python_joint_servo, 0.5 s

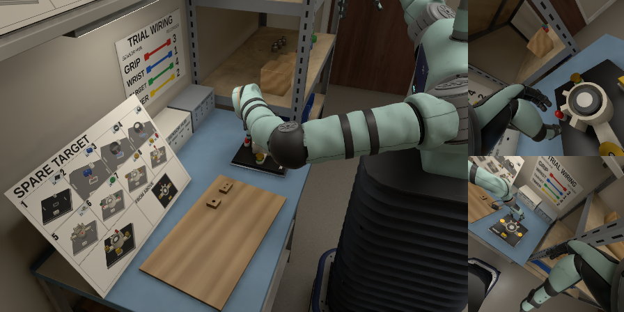R joints 119 83 -54 132 -104 134 -135, 267 -184 433, -34 7 -94, 92 -19 -35, 81, tips 13 -10 103, 18 89 104, 3 90 105. L joints 75 36 -72 83 97 -50 1, 534 -12 87, 2 -4 -100, -35 94 -4, 35, tips 13 -15 104, 21 -62 105, 6 -63 105. Torso joints 256. Base. Camera 274 894 712, 26 -75 -61, -95 -32 0
right.servo_j([2.085, 1.450, -0.941, 2.302, -1.814, 2.335, -2.359])
right.gripper.move(0.081)
right.move_thumb(0.013, -0.010, 0.103)
right.move_index(0.018, 0.089, 0.104)
right.move_middle(0.003, 0.090, 0.105)
left.servo_j([1.303, 0.629, -1.258, 1.444, 1.690, -0.881, 0.024])
left.gripper.move(0.035)
left.move_thumb(0.013, -0.015, 0.104)
left.move_index(0.021, -0.062, 0.105)
left.move_middle(0.006, -0.063, 0.105)
torso.move(0.256)
base.move(0.000, 0.000, 0.000)

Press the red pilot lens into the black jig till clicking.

right.servo_j([2.084, 1.450, -0.942, 2.303, -1.816, 2.334, -2.359])
right.move_middle(0.003, 0.089, 0.105)
left.servo_j([1.333, 1.013, -1.276, 1.905, 1.479, -0.934, 0.619])
left.gripper.move(0.036)
left.move_thumb(0.013, -0.015, 0.105)
left.move_index(0.021, -0.063, 0.105)
left.move_middle(0.006, -0.064, 0.105)
